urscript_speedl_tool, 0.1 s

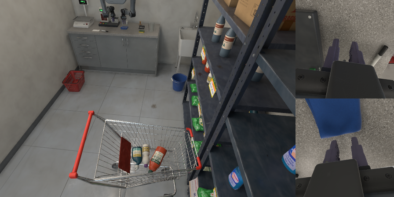R -430 1070 3222, 0 100 0, 99 0 -17, 28. L -625 1034 3240, 0 100 -1, -24 0 -97, 24. Base. Camera 2093, 1 68 74, 100 -1 0

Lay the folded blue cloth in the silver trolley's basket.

speedl(in_tool([0.089, -0.026, 0.059, 0.00, 0.00, 0.00]), a=5) # right
rq_move(93) # right
speedl(in_tool([0.000, 0.000, 0.000, 0.00, 0.00, 0.00]), a=5) # left
rq_move(190) # left
set_base([0.000, 0.000, 0.00])
